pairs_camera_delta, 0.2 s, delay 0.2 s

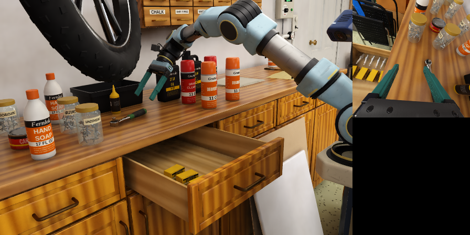R -114 -84 1112, -48 85 -21, -74 -26 62, 68. Camera 516, -5 -96 -29

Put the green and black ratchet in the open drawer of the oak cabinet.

position x=-25 y=+2 z=+79 rotation rx=+2.1 ry=+4.4 rz=+2.2 grip=-3
